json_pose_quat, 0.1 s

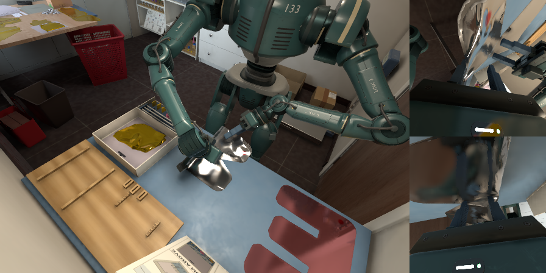R 391 -15 796, -59 10 -80, -17 -98 0, 45. L 296 15 817, 47 -59 -66, 74 -14 65, 46. Base. Camera 820 120 1371, -63 -25 -74, -45 89 8
{"right": {"position": [0.391, -0.015, 0.796], "rotation": [0.028, -0.945, 0.082, 0.314], "gripper": 0.045}, "left": {"position": [0.296, 0.015, 0.817], "rotation": [0.412, 0.753, 0.512, 0.034], "gripper": 0.046}, "base": [0.000, 0.000, 0.000]}

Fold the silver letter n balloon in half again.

{"right": {"position": [0.390, -0.015, 0.792], "rotation": [0.028, -0.946, 0.083, 0.312]}, "left": {"position": [0.299, 0.015, 0.833], "rotation": [0.409, 0.753, 0.514, 0.031], "gripper": 0.030}}
